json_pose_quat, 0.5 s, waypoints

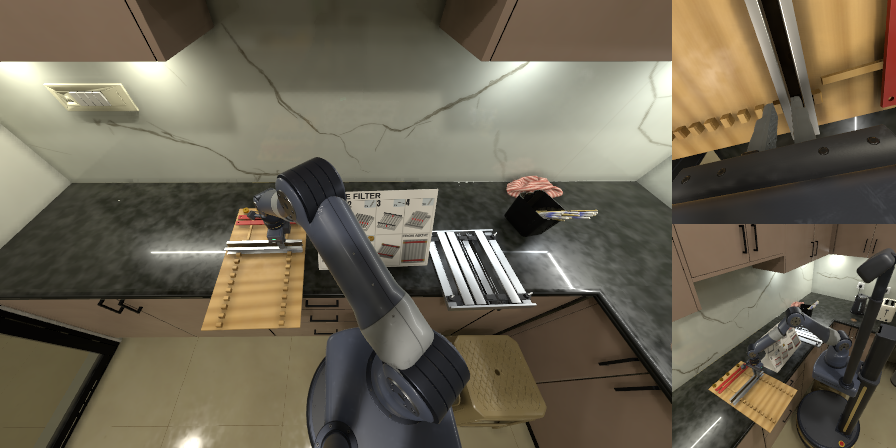R 492 359 73, 0 0 -100, 100 3 0, 19. Base. Head 0 52. Camera 17 155 786, 62 0 -78, 0 -100 0
{"arm": {"position": [0.492, 0.359, 0.073], "rotation": [0.002, 0.696, 0.718, 0.000], "gripper": 0.019}, "base": [0.000, 0.000, 0.000], "head": [0.000, 0.899]}

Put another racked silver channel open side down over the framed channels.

{"arm": {"position": [0.493, 0.357, 0.042]}, "head": [-0.001, 0.898]}
